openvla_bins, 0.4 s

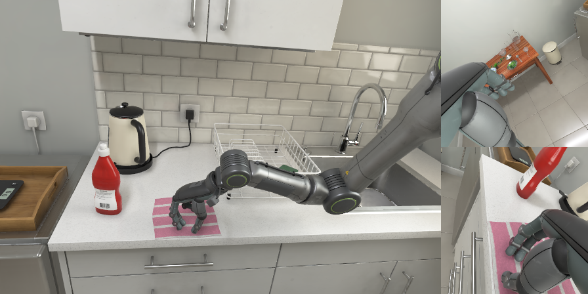R -94 226 856, -9 89 44, -91 -26 33, 25, tips 18 34 148, 29 77 149, 7 77 149, -11 47 79, -25 47 71. L 240 60 -105, -9 89 44, 99 2 16, 114, tips 18 13 147, 25 -124 148, 5 -124 149, -15 -125 145, -33 -123 122. Camera 603, 9 -89 -44

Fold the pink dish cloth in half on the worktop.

129 133 119 128 128 128 57 128 128 128 127 128 128 128 128 128 128 128 128 128 128 128 128 128 128 128 128 128 255 128 128 128 128 128 128 128 128 128 128 128 128 128 128 128
